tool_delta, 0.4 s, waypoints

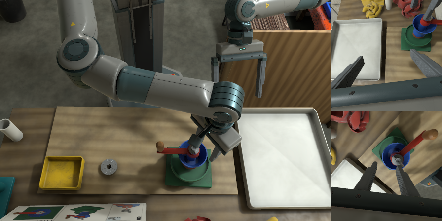R 135 742 290, 0 100 -1, -61 1 80, 51. L 242 724 464, 9 80 -59, -99 0 -14, 128. Base. Camera 958, 2 87 49, 100 -2 0

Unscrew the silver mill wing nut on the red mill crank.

R506527504499500500501 L500501499500500500500 B500500500
